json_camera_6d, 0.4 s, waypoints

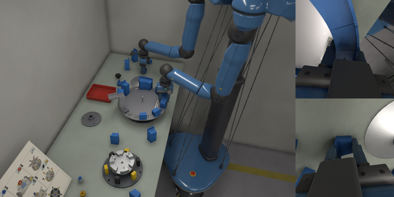R -32 -212 1906, -2 73 68, -12 67 -73, 35. L 100 7 1568, -2 74 67, 100 -1 3, 39. Base. Camera 1159, 2 -73 -68
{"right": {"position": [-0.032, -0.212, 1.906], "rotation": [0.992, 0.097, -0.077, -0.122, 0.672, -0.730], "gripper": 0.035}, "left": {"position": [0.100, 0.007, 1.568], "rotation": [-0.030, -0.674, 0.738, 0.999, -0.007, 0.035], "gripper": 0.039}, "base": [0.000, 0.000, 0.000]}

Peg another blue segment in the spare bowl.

{"right": {"position": [-0.033, -0.219, 1.901], "rotation": [0.992, 0.096, -0.077, -0.122, 0.672, -0.730], "gripper": 0.000}, "left": {"position": [0.100, 0.008, 1.569], "rotation": [-0.030, -0.674, 0.738, 0.999, -0.007, 0.034], "gripper": 0.056}, "base": [0.000, 0.000, 0.001]}
